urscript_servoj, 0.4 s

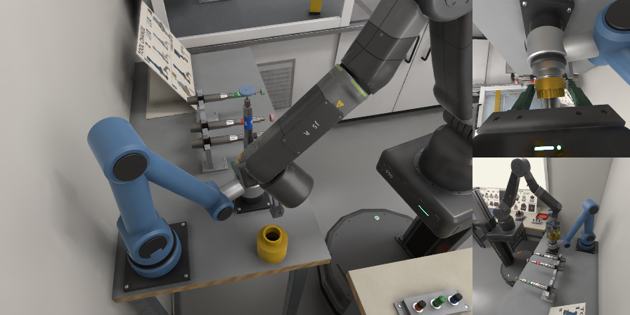R joints 4 47 85 115 -64 -56, 543 -187 161, 2 -82 -58, 100 2 0, 69. Torso joints 500. Camera 728 299 758, -20 -64 -75, -93 36 -6
servoj([0.0681, 0.8174, 1.4790, 2.0072, -1.1167, -0.9693])
rq_move(95)
set_torso([0.500])

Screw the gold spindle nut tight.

servoj([0.0819, 0.7126, 1.7183, 1.5872, -0.7339, -0.9120])
